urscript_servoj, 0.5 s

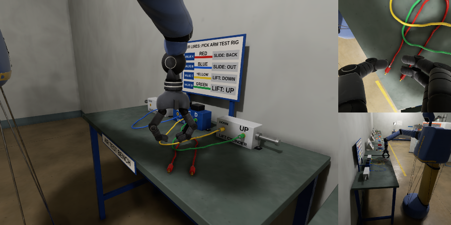R joints 93 75 -114 111 -70 -6 150, 589 -551 76, 0 1 -100, 90 -43 -1, 29, tips 0 -27 158, 15 25 160, -15 25 160. Torso joints 846. Base. Camera 201 -1026 336, 60 76 -25, 79 -62 0
servoj([1.6220, 1.3049, -1.9833, 1.9350, -1.2208, -0.1111, 2.6220])
rq_move(206)
set_thumb([0.000, -0.027, 0.158])
set_index([0.015, 0.025, 0.160])
set_middle([-0.015, 0.025, 0.160])
set_torso([0.846])
set_base([0.000, 0.000, 0.0000])

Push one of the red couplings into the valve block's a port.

servoj([1.5445, 1.3773, -1.9827, 1.9155, -1.1586, -0.1507, 2.8245])
rq_move(205)
set_index([0.015, 0.026, 0.160])
set_middle([-0.015, 0.026, 0.160])
set_base([0.000, 0.000, 0.0004])
